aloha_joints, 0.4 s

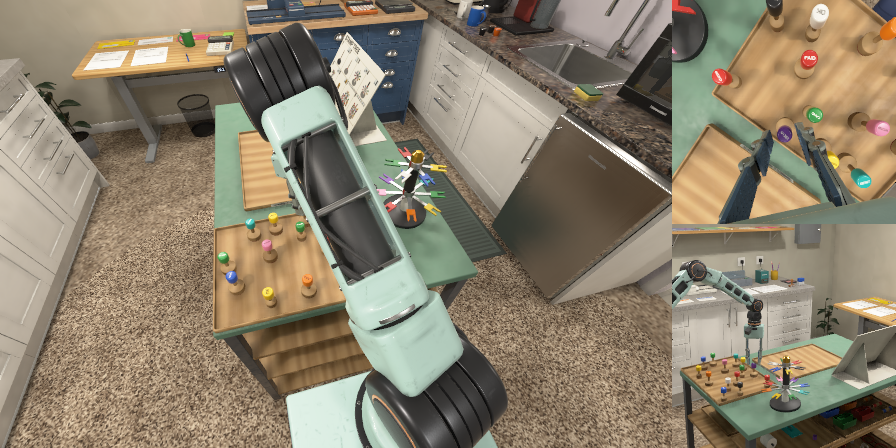R joints -20 49 -20 81 13 56 127, 589 51 93, -7 -8 -99, -78 63 0, 40. Torso joints 431. Base. Head -15 50. Camera -5 115 703, 62 -17 -77, -26 -97 0
[-0.349, 0.857, -0.350, 1.420, 0.229, 0.985, 2.219, 0.29, 0.431, 0.000, 0.000, 0.000, -0.261, 0.872]

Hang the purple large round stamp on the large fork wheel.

[-0.345, 0.875, -0.347, 1.421, 0.234, 0.964, 2.215, 0.29, 0.431, 0.000, 0.000, 0.000, -0.260, 0.871]
